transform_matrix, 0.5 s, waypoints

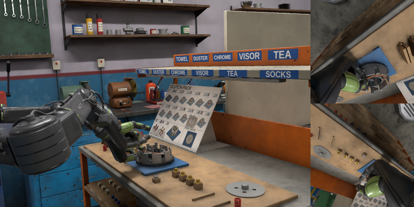R 500 -262 180, 100 2 -3, -4 15 -99, 3, tips 15 34 125, 16 60 125, 7 43 74, -10 40 66, -22 39 60. L 554 -100 76, 98 -1 -20, 20 12 97, 0, tips 16 -38 124, 17 -55 126, 7 -45 63, -10 -43 56, -22 -42 51. Base. Camera 70 -1104 398, 48 87 -14, 87 -49 -5
right matrix: 0.016 -0.037 0.999 0.500 -0.988 0.153 0.022 -0.262 -0.154 -0.988 -0.034 0.180; gripper: 0.003; thumb: 0.015 0.034 0.125; index: 0.016 0.060 0.125; middle: 0.007 0.043 0.074; ring: -0.010 0.040 0.066; little: -0.022 0.039 0.060
left matrix: -0.011 0.200 0.980 0.554 0.992 0.122 -0.014 -0.100 -0.122 0.972 -0.200 0.076; gripper: 0.000; thumb: 0.016 -0.038 0.124; index: 0.017 -0.055 0.126; middle: 0.007 -0.045 0.063; ring: -0.010 -0.043 0.056; little: -0.022 -0.042 0.051
base: 0.000 0.000 0.000

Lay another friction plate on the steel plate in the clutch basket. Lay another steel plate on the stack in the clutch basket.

right matrix: 0.018 -0.035 0.999 0.500 -0.988 0.151 0.023 -0.262 -0.152 -0.988 -0.032 0.180; thumb: 0.015 0.033 0.125; index: 0.016 0.061 0.125; middle: 0.007 0.043 0.073; little: -0.021 0.039 0.059
left matrix: -0.019 0.201 0.979 0.517 0.993 0.117 -0.005 -0.094 -0.115 0.973 -0.202 0.113; gripper: 0.002; thumb: 0.016 -0.034 0.124; index: 0.016 -0.059 0.126; middle: 0.007 -0.043 0.072; ring: -0.010 -0.041 0.062; little: -0.022 -0.039 0.055
base: 0.000 0.001 0.000
